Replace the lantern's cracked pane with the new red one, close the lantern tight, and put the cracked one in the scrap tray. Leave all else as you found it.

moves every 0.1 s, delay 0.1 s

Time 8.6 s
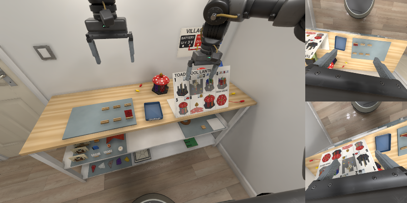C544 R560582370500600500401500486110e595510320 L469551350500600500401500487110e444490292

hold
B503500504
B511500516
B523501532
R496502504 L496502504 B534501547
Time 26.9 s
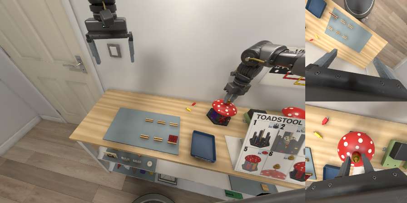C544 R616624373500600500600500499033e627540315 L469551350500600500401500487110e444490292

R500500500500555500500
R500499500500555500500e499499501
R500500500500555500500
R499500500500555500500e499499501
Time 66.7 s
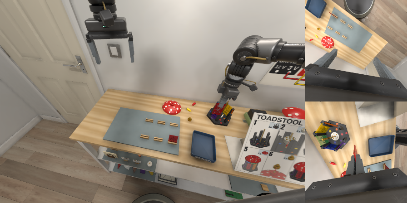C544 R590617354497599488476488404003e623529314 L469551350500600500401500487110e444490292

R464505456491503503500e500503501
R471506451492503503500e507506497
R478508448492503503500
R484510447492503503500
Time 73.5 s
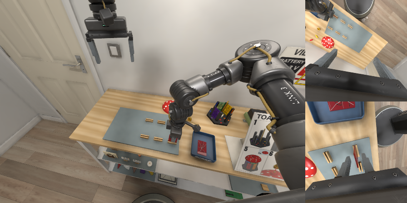C544 R530643325500600500479500402033e582544335 L469551350500600500401500487110e445490292

hold
hold
hold
hold
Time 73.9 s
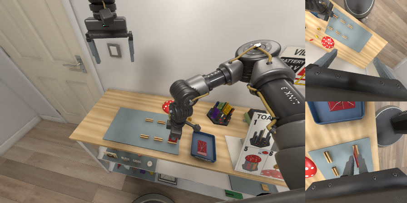C544 R530643325500600500479500402006e582544335 L469551350500600500401500487110e445490292

hold
R500499500
R500492500
R500483500
R500475500
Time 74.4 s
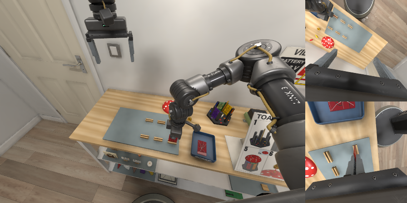C544 R530641325500600500479500402003e583542335 L469551350500600500401500487110e445490292

R500471499
R500476499
R499482500
R500491500
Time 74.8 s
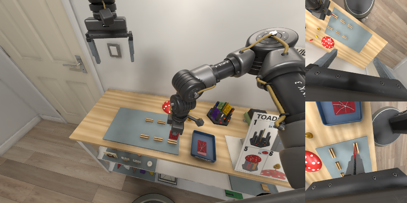C544 R530631325500600500479500402003e584534333 L469551350500600500401500487110e445490292

hold
hold
hold
R502489501
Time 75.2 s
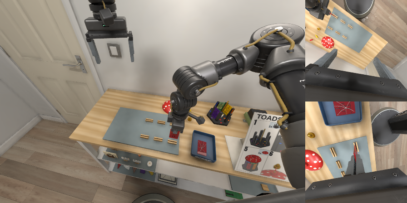C544 R530630325500600500479500402003e584534333 L469551350500600500401500487110e445490292

R506479503
R519476508e524480489
R533480514e537484485
R545486519e547492482
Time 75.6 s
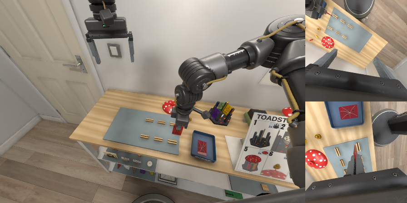C544 R538622328500600500479500402003e594527329 L469551350500600500401500487110e445490292

R551492522500499500500e550499480
R553495523e548502479
R553495523e544504478
R552494522e539503477
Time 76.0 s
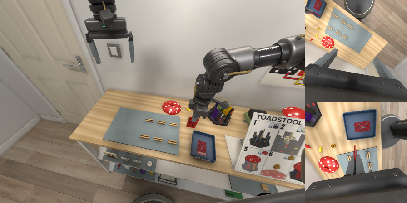C544 R559619337500600500480500402003e613528320 L469551350500600500401500487110e444490292

R553494522e535503477
R553495522e531503478
R554495523e526503480
R553495523e522503482
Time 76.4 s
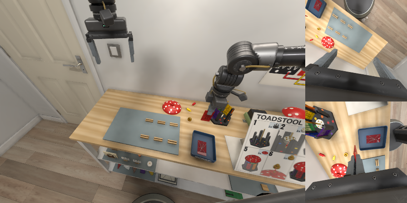C544 R580617346500600500480499402003e626529311 L469551350500600500401500487110e444490292

R553494523e519504484
R552494523e514503488
R551495523e509501491
R547498521
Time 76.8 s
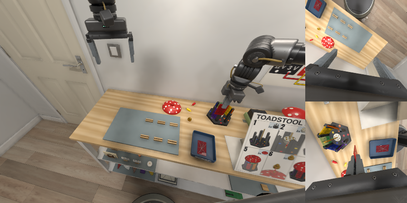C544 R599615355499600500480499402003e632531307 L469551350500600500401500487110e444491292

R540503517
R526509512
R512514506
R502510502
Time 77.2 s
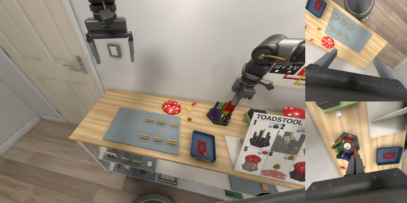C544 R614618361500600500480500402003e633533306 L469551350500600500401500487110e444490292

hold
hold
hold
hold
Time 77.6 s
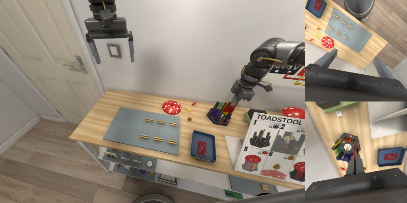C544 R614619361500600500480500402003e634534306 L469551350500600500401500487110e444490292

hold
R499503500
R499507500
R500508500
R500507500
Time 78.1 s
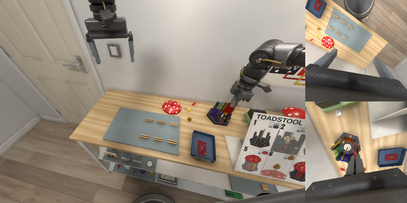C544 R614621361500600500480500402003e634535306 L469551350500600500401500487110e444490292

R500507500
R500507500
hold
R499501500
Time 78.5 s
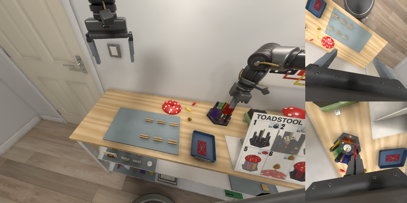C544 R614624361500600500480500402003e634536307 L469551350500600500401500487110e444490292

hold
hold
hold
R500499500500499501500
R500504500
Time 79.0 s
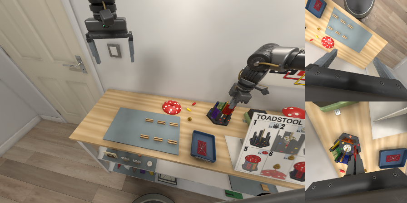C544 R614624361500600500480500402003e634536307 L469551350500600500401500487110e444490292

R500513500
R499523500
R499530500
R499531500
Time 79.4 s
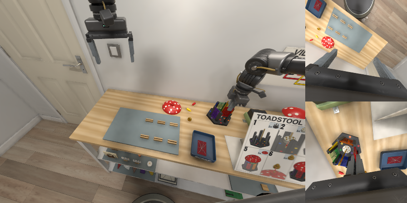C544 R614632361500600500481500402003e634541308 L469551350500600500401500487110e444490292

R499526500
R499520500
R499515500
R500510500
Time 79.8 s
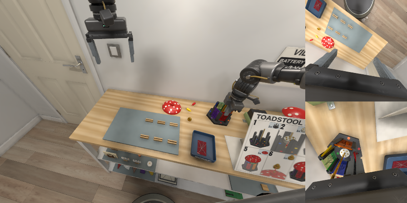C544 R614641361500600500481500402003e633545310 L469551350500600500401500487110e444490292

hold
R500501500500500500525
hold
hold
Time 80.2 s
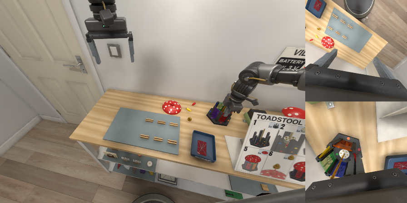C544 R614642361500600500481500402003e633546310 L469551350500600500401500487110e444490292

hold
hold
hold
hold
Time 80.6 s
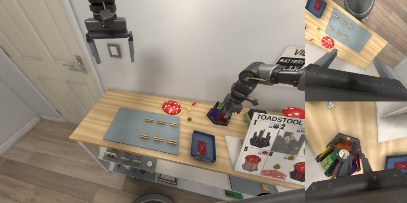C544 R614642361500600500481500402028e633546310 L469551350500600500401500487110e444490292

hold
hold
R499490500
R499477500
R499464500
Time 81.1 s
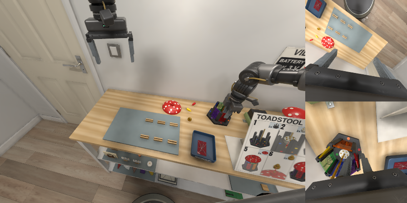C544 R614640361500600500481500402028e634544309 L469551350500600500401500487110e444490292

R499455500
R494450502
R487453506500499500518
R471470513500497500500e479479514
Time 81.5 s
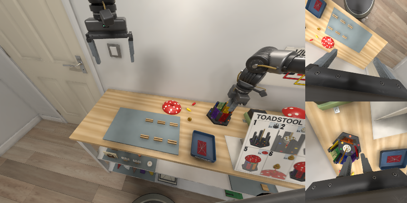C544 R612621362500600500481500402028e633535307 L469551350500600500401500487110e444490292

R457489520500496500500
R449500524499496500500
R448503524499496500500
R448503524500495500500
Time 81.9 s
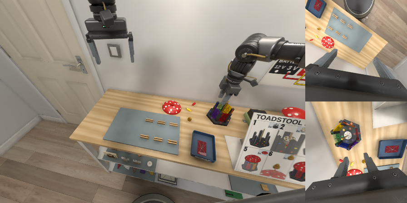C544 R595617370500600500486500401046e619532318 L469551350500600500401500487110e444490292

R448502523501495500500
R448501523501495500500
R448501523500495500500e449500522
R448502524500495500500e444501521
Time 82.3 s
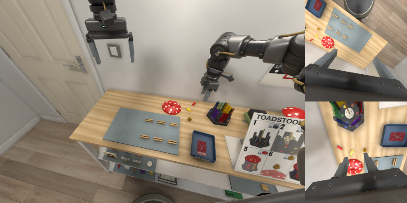C544 R574617380500600500493500400046e599533329 L469551350500600500401500487110e444491292

R449503524500496500500
R448506524501496500500
R450511523501495500500
R457523520500496500500
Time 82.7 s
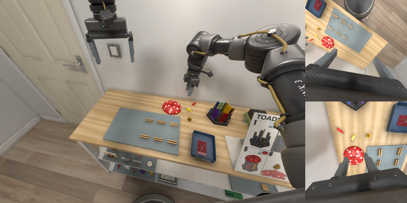C544 R553619389500600500499500400046e575537335 L469551350500600500401500487110e444490292

R463534517500497500500
R475541512501498500500
R486541507
R496533503
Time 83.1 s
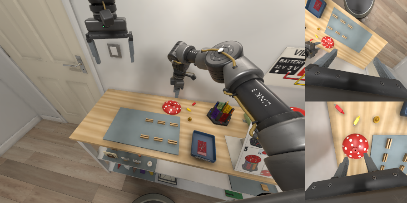C544 R540631395500600499504499400046e559547337 L469551350500600500401500487110e445490292

R500523501
R500512501
hold
hold
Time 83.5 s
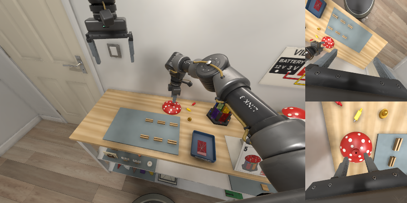C544 R538641395500600500504500400046e556556337 L469551350500600500401500487110e444490292

hold
hold
hold
hold
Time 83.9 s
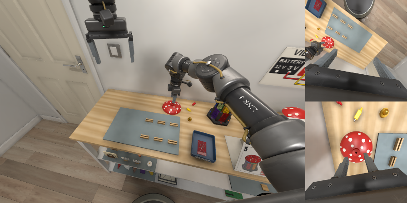C544 R538641396500600500504500400046e556556337 L469551350500600500401500487110e444490292

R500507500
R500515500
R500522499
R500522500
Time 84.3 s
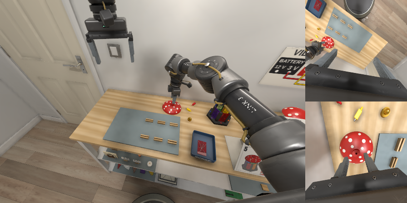C544 R538645396500600500504500400046e555559337 L469551350500600500401500487110e444490292

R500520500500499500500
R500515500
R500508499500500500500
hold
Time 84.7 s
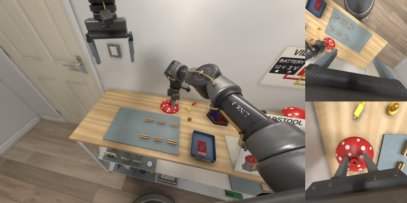C544 R539653395500600500504500400046e553565336 L469551350500600500401500487110e444490292

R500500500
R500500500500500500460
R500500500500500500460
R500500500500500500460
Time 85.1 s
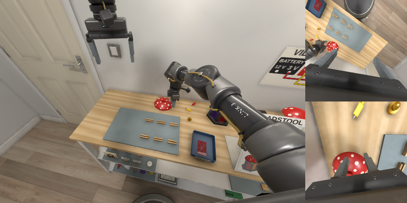C544 R538653395500600500504500400043e553565336 L469551350500600500401500487110e444490292

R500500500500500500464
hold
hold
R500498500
